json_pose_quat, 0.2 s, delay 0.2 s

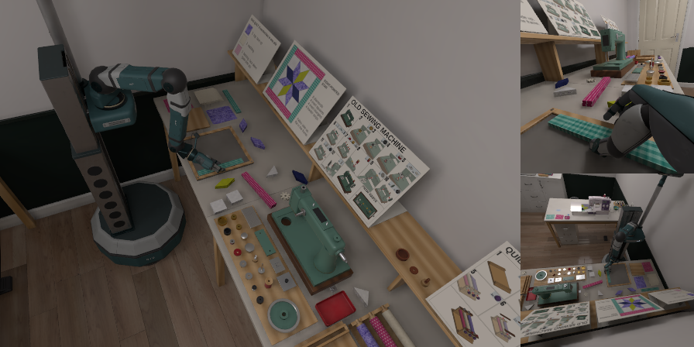R 456 -307 26, 75 -1 -66, 11 -98 14, 25, tips 16 18 124, 16 73 126, 6 43 73. Base. Camera 97 -1354 1247, 32 58 -75, 91 -42 7
{"arm": {"position": [0.456, -0.307, 0.026], "rotation": [0.041, 0.908, 0.079, 0.410], "gripper": 0.025, "thumb": [0.016, 0.018, 0.124], "index": [0.016, 0.073, 0.126], "middle": [0.006, 0.043, 0.073]}, "base": [0.000, 0.000, 0.000]}

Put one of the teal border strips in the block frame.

{"arm": {"position": [0.462, -0.292, 0.057], "rotation": [0.035, 0.906, 0.091, 0.412], "gripper": 0.013, "thumb": [0.014, 0.029, 0.123], "index": [0.016, 0.074, 0.126]}, "base": [0.000, 0.000, -0.001]}
